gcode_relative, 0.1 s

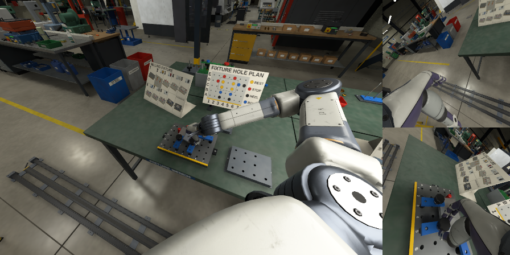R 480 -237 957, -2 1 -100, 100 9 -1, 27, tips 14 26 124, 24 68 125, 5 67 125, -10 43 56, -22 42 51. L 411 463 1216, 0 0 -100, -100 0 0, 96, tips 15 12 123, 21 -106 124, 4 -106 125, -13 -107 122, -28 -104 102. Base. Head -28 47. Camera 120 -38 1492, 61 -32 -73, -47 -88 0

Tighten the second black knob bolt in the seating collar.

T1 G91 G1 X0.0 Y0.0 Z0.0 A0.0 B0.0 C-11.5 S11.8
T1 M100 (middle) 0.0 1.1 0.6
